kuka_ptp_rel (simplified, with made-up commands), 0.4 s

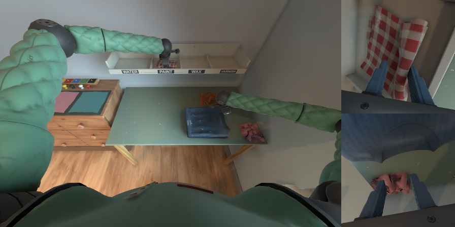R joints 60 60 -87 110 50 -97 -35, 660 -431 926, 0 -47 -88, 100 0 0, 41. L joints 96 22 -110 81 63 -57 -18, 1010 32 1147, 58 0 -82, -82 0 -58, 34. Torso joints 869. Base. Head 0 52. Camera 142 -4 1621, 61 0 -79, 0 -100 0

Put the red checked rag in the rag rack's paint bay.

L: PTP_REL {A1 2.28, A2 1.26, A3 -0.06, A4 3.38, A5 0.87, A6 -1.56, A7 1.04}
